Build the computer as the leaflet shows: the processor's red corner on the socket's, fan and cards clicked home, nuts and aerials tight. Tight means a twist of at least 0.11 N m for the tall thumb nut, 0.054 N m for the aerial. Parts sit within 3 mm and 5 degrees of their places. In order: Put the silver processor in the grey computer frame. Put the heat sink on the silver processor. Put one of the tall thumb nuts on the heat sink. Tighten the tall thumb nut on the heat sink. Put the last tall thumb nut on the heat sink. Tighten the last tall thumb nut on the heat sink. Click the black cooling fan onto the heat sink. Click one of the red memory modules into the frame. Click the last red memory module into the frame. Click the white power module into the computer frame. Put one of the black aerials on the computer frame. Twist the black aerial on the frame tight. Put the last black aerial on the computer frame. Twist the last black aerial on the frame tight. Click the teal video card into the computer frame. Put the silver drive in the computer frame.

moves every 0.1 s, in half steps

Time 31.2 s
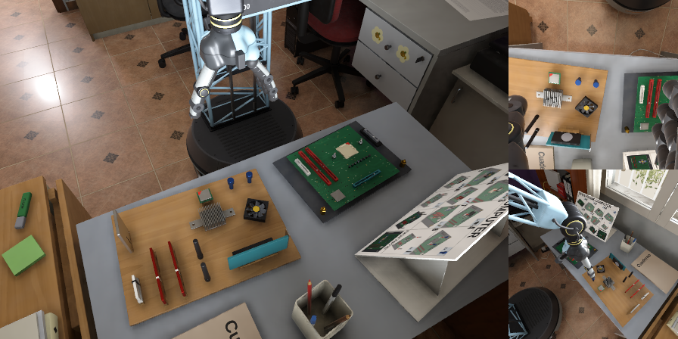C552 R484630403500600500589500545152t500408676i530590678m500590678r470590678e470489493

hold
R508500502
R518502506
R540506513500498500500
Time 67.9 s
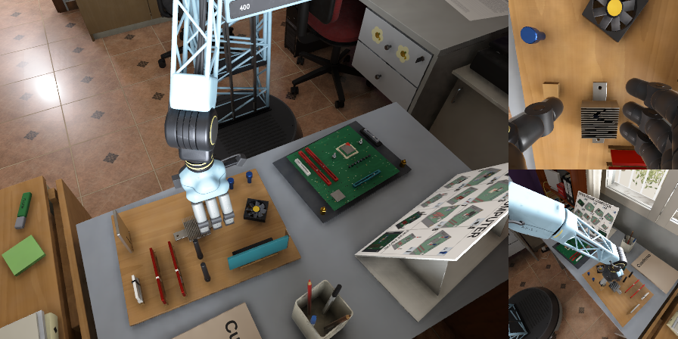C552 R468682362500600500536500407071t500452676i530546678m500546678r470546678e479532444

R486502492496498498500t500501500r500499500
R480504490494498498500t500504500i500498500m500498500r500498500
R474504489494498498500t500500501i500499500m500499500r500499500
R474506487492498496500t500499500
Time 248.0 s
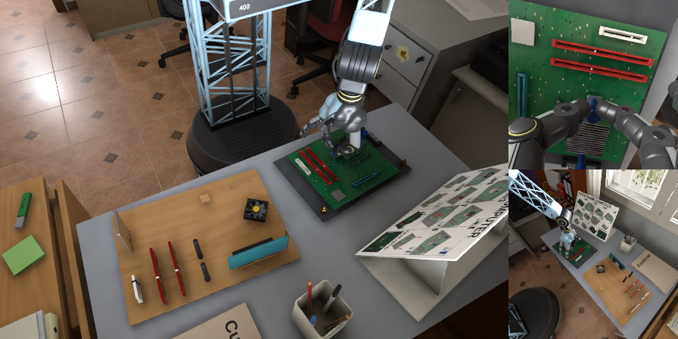C552 R553681410500600499437500578004t500485674i530595676m500513676r470595676e574530490

R510500510502506500500
R512500510500502500500
R514502512t500515493i500499500m500476487
R514506512502500498500m500477488
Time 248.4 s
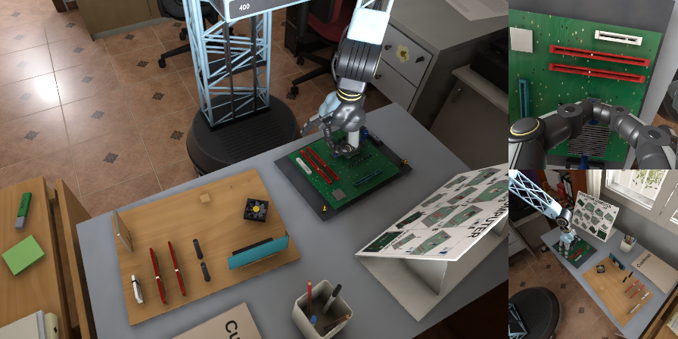C552 R553680410499600499440500580000t500491672i530595676m500505673r470595676e575530491

Rt500514494
Rt500513494m500478489
Rt500512495m500480490
Rt500510496m500483492
Rt500509496m500485493
Rt500508497m500487494
Rt500507498m500489496
Rt500506498m500490496
R514506512t500504499m500493498
R512504510t500501500i500507497m500498499r500507497
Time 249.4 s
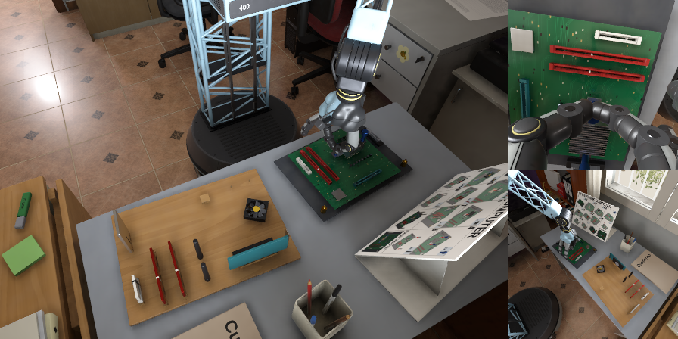C552 R553679410500600499441500580000t500490673i530595676m500505674r470595676e575530491

R508500508t500492501i500519490m500509502r500520489e504504506
Rt500485502i500519489m500517503
R510500510t500486502i500516489m500519504r500519487
R510502508i500513490m500517504r500514489
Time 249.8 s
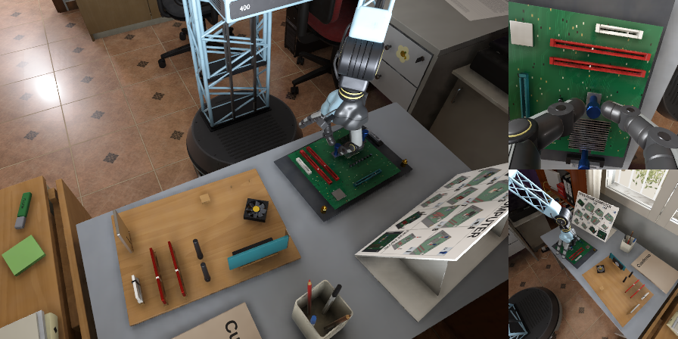C552 R554679411500600500440500580017t500478675i530614666m500519677r470615665e575530492

R504502504500498500500i500511491m500508502
R500500500500488500500m500501500
R500498500500472500500
R500500498500446500500m500498499
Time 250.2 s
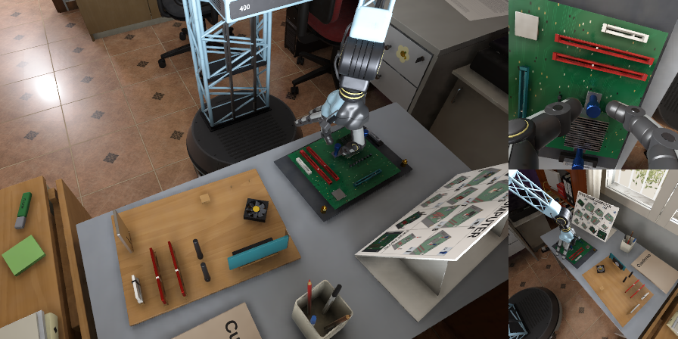C552 R555679411500600500430500571028t500474676i530625657m500525678r470624657e574529492

R500500500500422500500
R500500500500406500500m500499500
R500500500500402500500
R500498500500400500500
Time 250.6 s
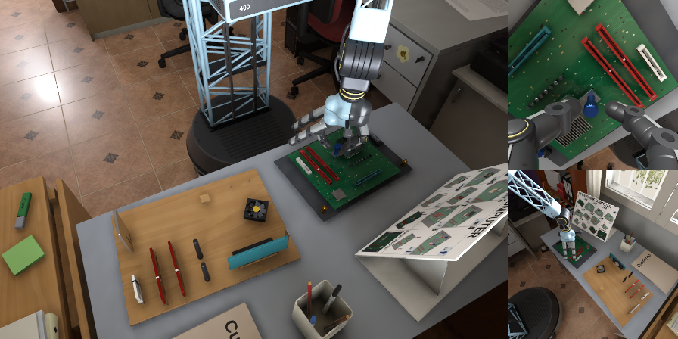C552 R555680411500600500402500522027t500474676i530625657m500525678r470624657e566524487

R498498500500398500500e457474475
R498498500500396500500
R500500502502396500500
R500500502502396500500
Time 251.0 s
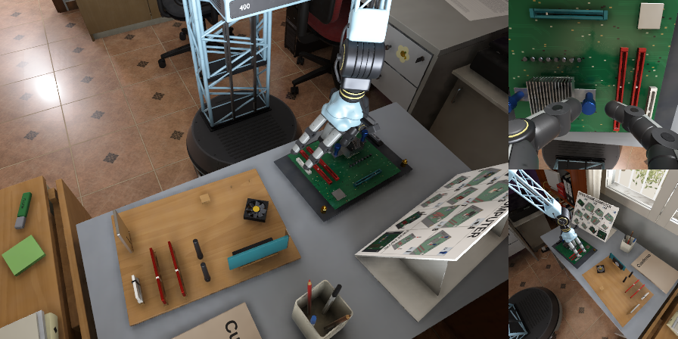C552 R554679411500600500413500450027t500474676i530625657m500524678r470624657e557519482

R500500502500396500500
R500498500500396498500
R500498500500396498500
R498500500500396500500
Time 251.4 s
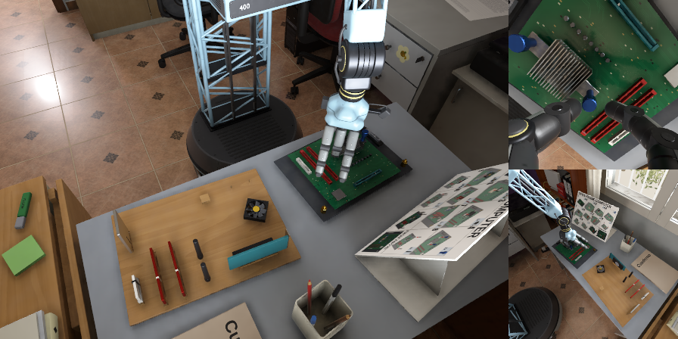C552 R554679411500600500470500405027t500474676i530625657m500524678r470624657e546515477

R500500500500396500500
R500500500502398500500
R498500500502398500500
R498500500500400500500
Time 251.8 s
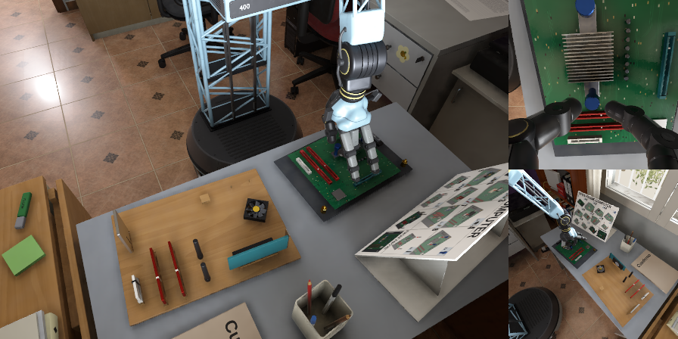C552 R554679411500600500551500414027t500474676i530625657m500524678r470624657e537513472

R500500500500404500500e460496481
R500500500500426500500
R500500500500450500500
R500502500500474500500
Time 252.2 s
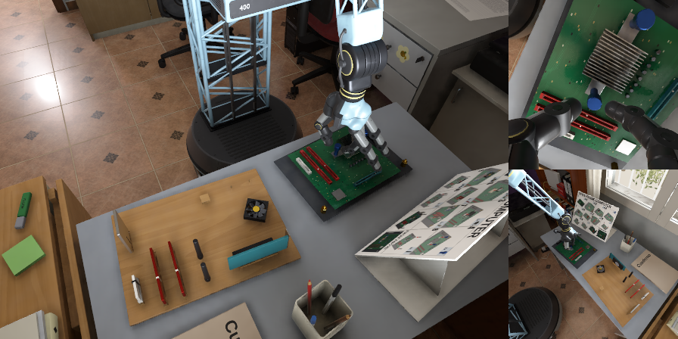C552 R555679411500600500585500447027t500474676i530625657m500524678r470624657e530513469

R500506500
R500510500
R500510500
hold
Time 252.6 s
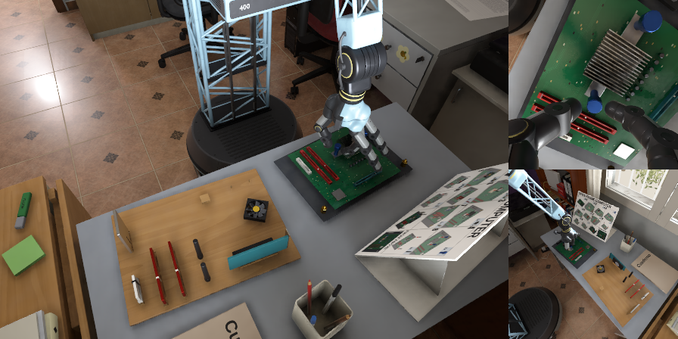C552 R554681411500600500586500449027t500474676i530625657m500524678r470624657e530514468

hold
hold
R504500504
R508500508
hold
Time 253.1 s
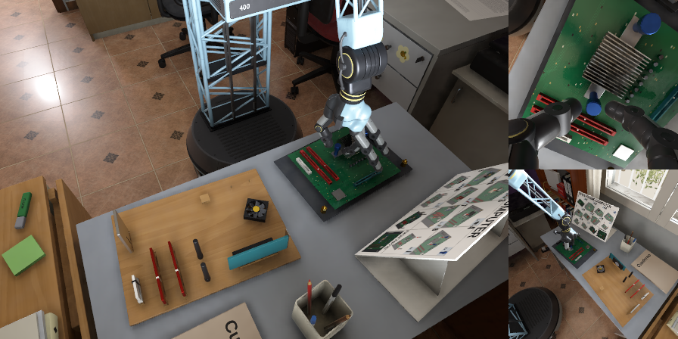C552 R555681412500600500586500448027t500474676i530625657m500524678r470624657e530514468

hold
hold
hold
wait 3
R500502500
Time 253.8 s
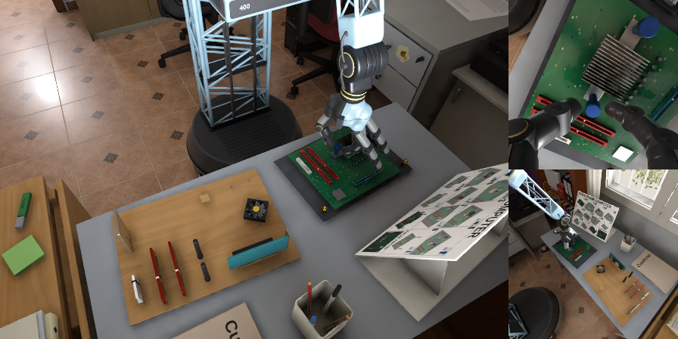C552 R556681412500600500586500448027t500474676i530625657m500524678r470624657e531514468

hold
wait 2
Rt500501500m500498500
Rt500505500m500495500
Rt500508500m500492500
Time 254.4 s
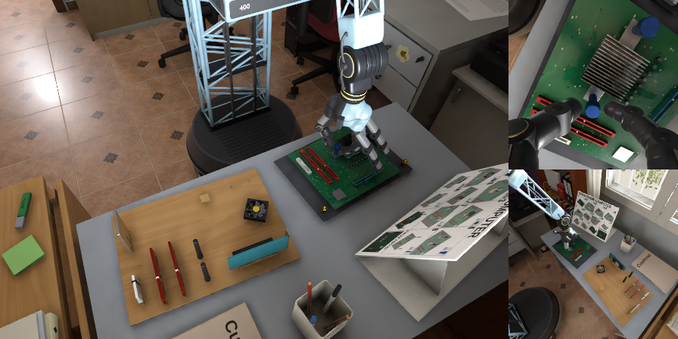C552 R556682412500600500586500448024t500475676i530625657m500522678r470624657e531514468

Rm500495500
Rt500505500m500495500
Rt500501500m500499500
Rt500509496i500496503m500486494r500497503
Rt500518492i500493506m500473487r500493506
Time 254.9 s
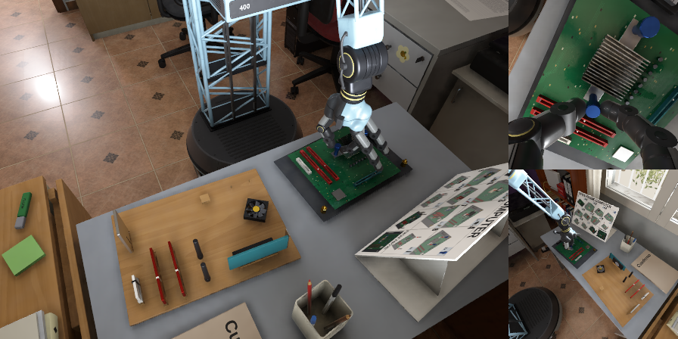C552 R556682412500600500586500448015t500480676i530625657m500518678r470624657e531514468

Rt500524488i500493506m500464480r500493506
Rt500523489i500492506m500466482r500492506
Rt500523489i500492506m500466482r500492506
Ri500492506r500492506
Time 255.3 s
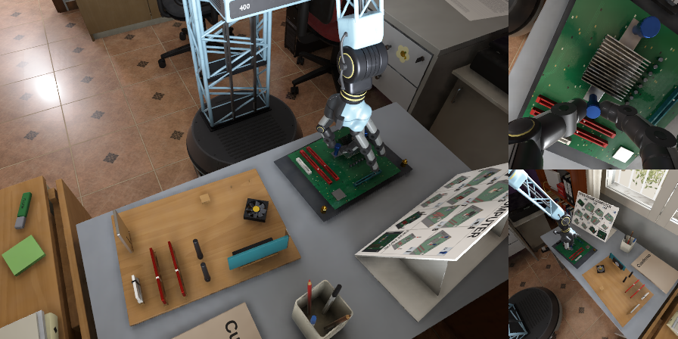C552 R556682412500600500586500448011t500481675i530614665m500516677r470614665e531514468

Ri500492505r500492505
Ri500492505r500492505
Ri500492505r500493504
Ri500492505r500492504
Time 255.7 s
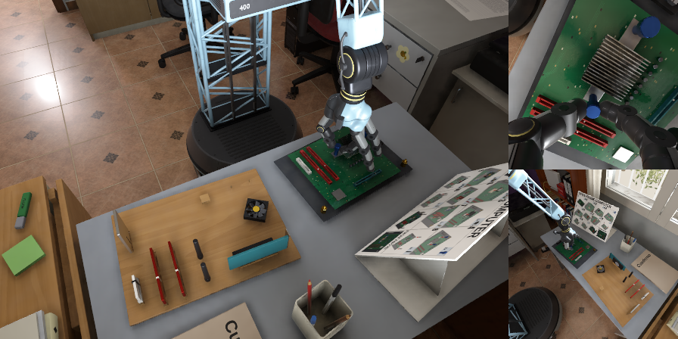C552 R556682412500600500586500448011t500481675i530606671m500516677r470606671e531514468

hold
Rr500494503
Ri500499500r500494502
hold
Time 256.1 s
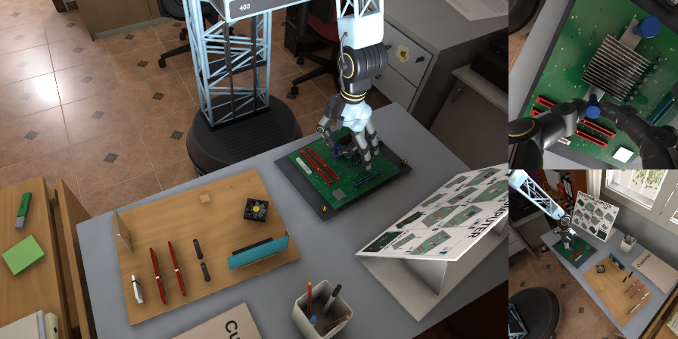C552 R556682412500600500586500448011t500481675i530599675m500516677r470598675e531514468

hold
Ri500497501
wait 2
R500496500500506500500
R500498500500512500500
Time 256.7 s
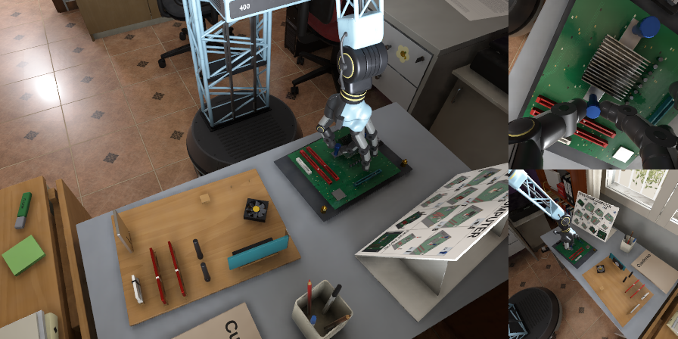C552 R556682412500600500585500447011t500481675i530596676m500516677r470594676e531514468

R500498500500520500500
R500498500500526500500
R500498500500532500500
R500498500500534500500
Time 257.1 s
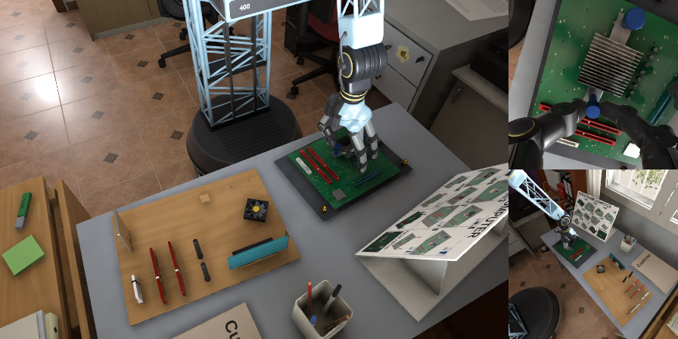C552 R555682412500600500575500434011t500481675i530596676m500516677r470594676e533514469

R500498500500534500500
R500498500500530500500
R500498500500526500500
R500500500500522500500
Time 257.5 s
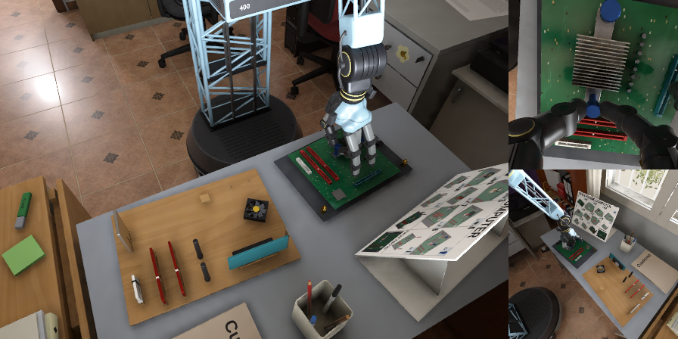C552 R555682412500600500559500419011t500481675i530596676m500516677r470594676e535514470

R500498500500518500500
R500498500500514500500
R500500500500510500500
R500500500500508500500
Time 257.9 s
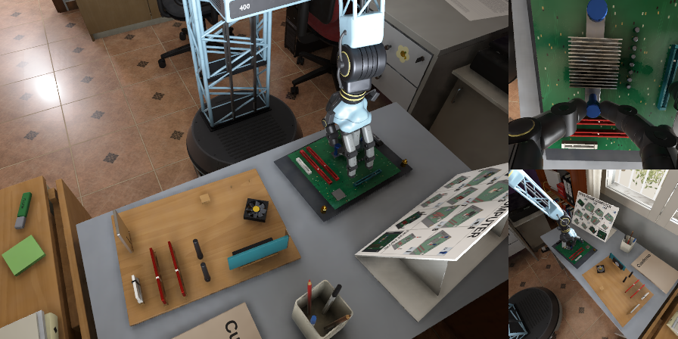C552 R555682412500600500551500414011t500481675i530596676m500516677r470594676e536514471

hold
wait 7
R500498500t500513495m500480492
Rt500501500m500498500
Rt500499500m500501500
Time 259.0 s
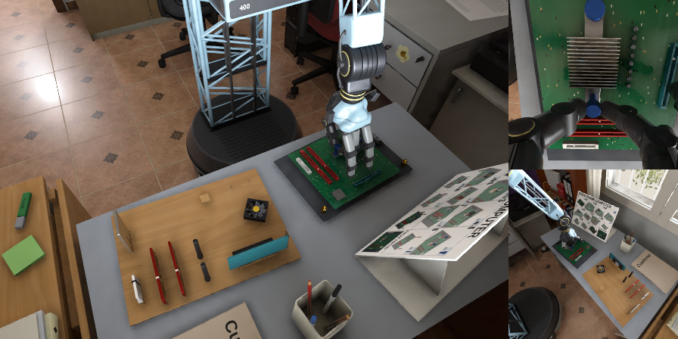C552 R555682412500600500549499413012t500481675i530596676m500516678r470594676e536514471

R500496500
R502492500t500500499m500500499
R500484500t500500499m500500499
R498468498t500496500i500504498m500504500r500504498
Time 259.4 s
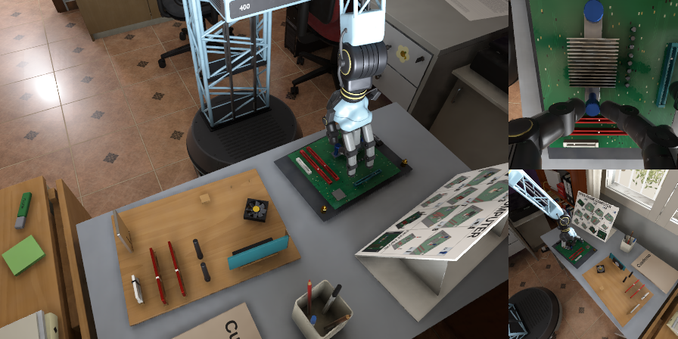C552 R556680412500600500549500413016t500479676i530596676m500518678r470594676e536513472

R494456496502498500500t500493500i500515492m500508500r500514493
R484454486500492500500i500517490r500522488
R469464477500486500500t500496500i500516490r500518489
R459472469500484500500t500499500i500515489r500513491e472490499
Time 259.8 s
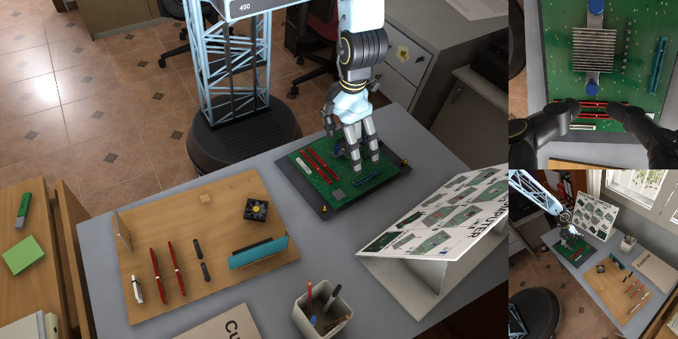C552 R552672410500600499553499415029t500472676i530613666m500525678r470614666e532508475

R457478469502486500500i500511491r500510492
R469484475500490500500i500507494
R480490482500494500500r500505496
R490496494
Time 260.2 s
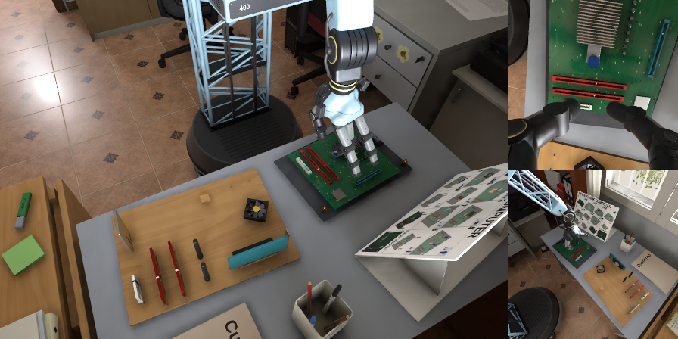C552 R546668405501600500560500420030t500472676i530624658m500526678r470623658e527508474

R496498498i500501499
hold
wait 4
R500502500
hold
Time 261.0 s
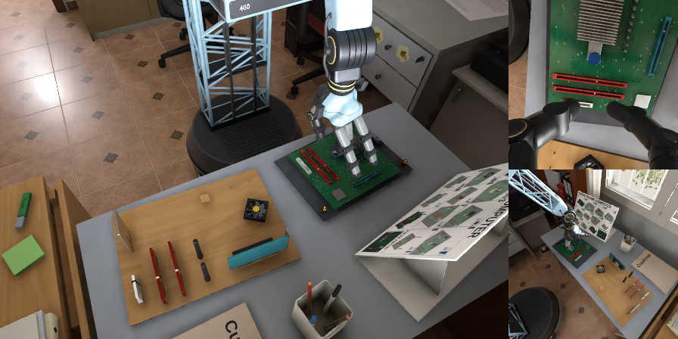C552 R545668404500600500560500420030t500472676i530625657m500526678r470625657e527508473

hold
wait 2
Rt500491503i500495504m500509503r500495504
Rt500471507i500485512m500524505r500485512
Rt500448504i500474517m500548504r500475517
